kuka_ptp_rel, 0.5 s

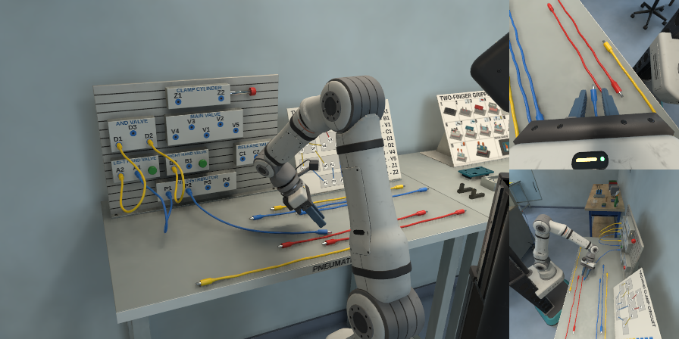R joints 49 16 115 -35 75 137, 216 -366 48, -63 -13 -77, -20 98 0, 27. Torso joints 340. Base. Camera 149 679 606, 22 -90 -37, -97 -24 0

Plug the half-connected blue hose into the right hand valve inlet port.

PTP_REL {A1 0.68, A2 2.57, A3 0.10, A4 -1.14, A5 -2.27, A6 1.08}
